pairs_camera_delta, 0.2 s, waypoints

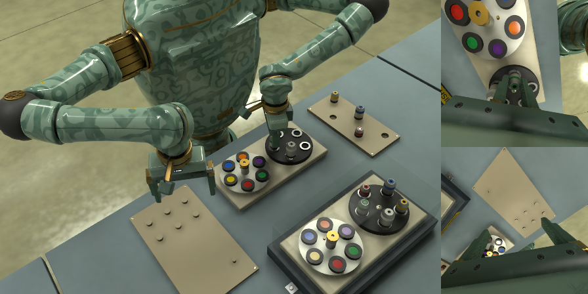R -77 99 893, 8 67 74, -99 14 -1, 108. L 150 -22 1138, 8 67 74, -10 -73 67, 25. Camera 1764, -8 -67 -74

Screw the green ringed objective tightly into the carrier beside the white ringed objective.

R: position x=+0 y=+0 z=+0 | L: position x=+0 y=+0 z=+1 grip=-6
